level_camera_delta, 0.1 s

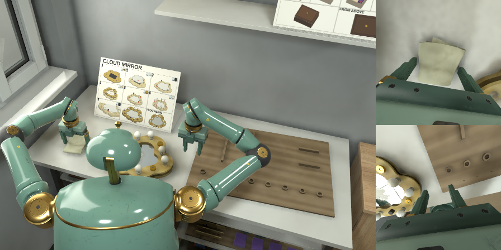R 41 1021 1045, 0 100 0, 94 0 -35, 50. L -493 1145 1208, 0 100 1, 98 0 -19, 102. Base. Camera 1163, 1 65 76, 100 -2 0

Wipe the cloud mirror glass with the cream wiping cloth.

R500500500500500500500 L500500500500500500480 B500500500
